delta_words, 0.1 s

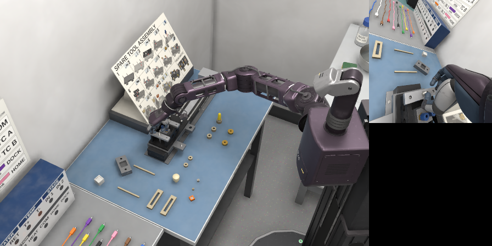R -126 1406 1181, 0 100 0, -96 0 -29, 9, tips 15 24 91, 15 55 92, 6 36 62, -8 33 55, -18 33 50. Base. Camera 2391, -1 75 66, 100 2 0

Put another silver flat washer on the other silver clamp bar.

R up 14 tipaway 0t500499500i501501500m500500500r500500499l500500500 B500500500
